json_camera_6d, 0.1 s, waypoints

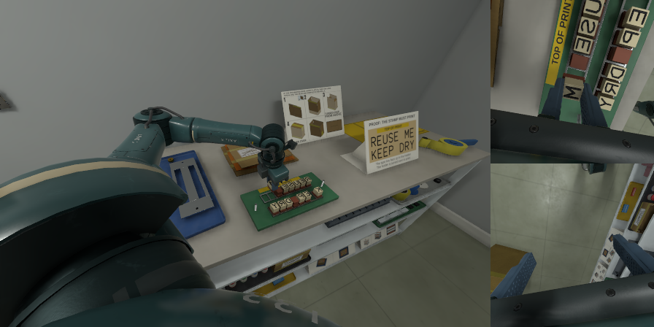R 429 245 44, 0 79 61, -72 -43 55, 110. L 96 71 582, 12 65 75, 41 66 -63, 24. Base. Head 44 38. Camera 1368, 0 -79 -61
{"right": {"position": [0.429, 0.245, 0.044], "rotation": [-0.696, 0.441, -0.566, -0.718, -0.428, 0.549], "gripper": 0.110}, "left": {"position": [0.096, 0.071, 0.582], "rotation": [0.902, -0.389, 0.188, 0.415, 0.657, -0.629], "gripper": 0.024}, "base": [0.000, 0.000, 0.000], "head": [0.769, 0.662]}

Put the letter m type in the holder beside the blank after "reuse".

{"right": {"position": [0.429, 0.245, 0.044], "rotation": [-0.696, 0.441, -0.566, -0.718, -0.428, 0.549], "gripper": 0.110}, "left": {"position": [0.095, 0.078, 0.587], "rotation": [0.902, -0.389, 0.189, 0.415, 0.657, -0.629], "gripper": 0.011}, "base": [0.000, 0.000, -0.001], "head": [0.766, 0.662]}
